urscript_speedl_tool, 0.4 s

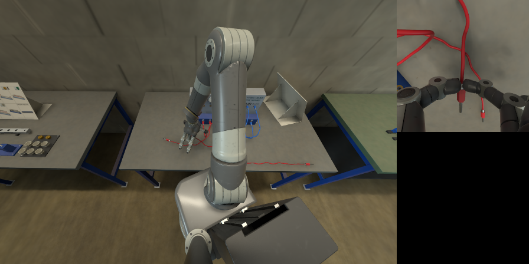R -37 803 491, -2 100 4, -49 2 -87, 1, tips 0 -15 158, 30 116 164, 0 10 161, -30 116 164. Base. Head -24 56. Camera 1698, 0 83 55, 100 0 0

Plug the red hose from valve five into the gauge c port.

speedl(in_tool([0.037, -0.205, -0.068, 0.16, -0.01, 1.06]), a=5)
rq_move(255)
set_thumb([0.000, 0.003, -0.003])
set_index([0.000, -0.006, 0.006])
set_middle([0.000, -0.006, -0.005])
set_ring([0.000, 0.005, -0.004])
set_base([0.000, 0.000, 0.000])
set_head([0.00, 0.00])
